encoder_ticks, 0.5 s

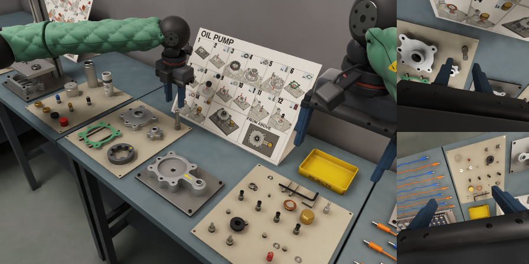R joints 99 58 -68 111 -74 115 -123, 664 -324 1080, 0 0 -100, 0 100 0, 110. L joints 95 40 -86 95 94 -96 55, 826 176 894, 0 0 -100, 0 -100 0, 40. Torso joints 457. Base. Camera 251 -380 1388, 62 50 -61, 64 -77 3
3177,2704,1271,3305,1203,3359,652,110,3133,2506,1065,3133,3121,950,2679,40,457,0,0,2048

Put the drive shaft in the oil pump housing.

3177,2703,1271,3305,1203,3359,652,110,3122,2507,1063,3134,3112,958,2678,40,457,0,0,2048
